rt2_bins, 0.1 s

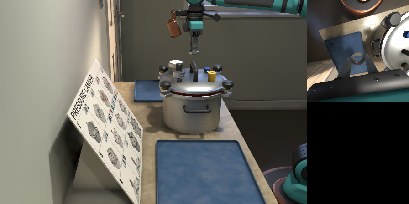R 532 -208 1080, -1 -1 -100, 7 100 -1, 38. Camera 820 1115 1439, -9 -91 -40, -100 9 0

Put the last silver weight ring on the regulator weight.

0 135 145 135 128 128 128 189
